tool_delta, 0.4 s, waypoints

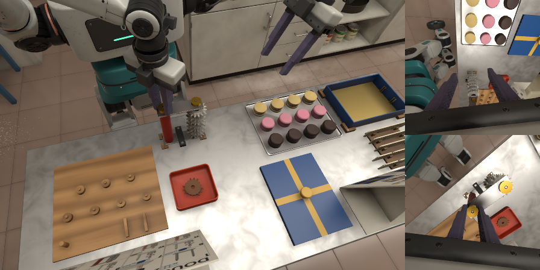R -92 519 394, 0 100 0, 86 0 -51, 25. L 207 459 509, -37 91 -20, 48 0 -88, 72. Base. Camera 1573, 2 86 51, 100 -2 0

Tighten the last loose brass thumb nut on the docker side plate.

R500500500501499547510 L500500500 B500500500
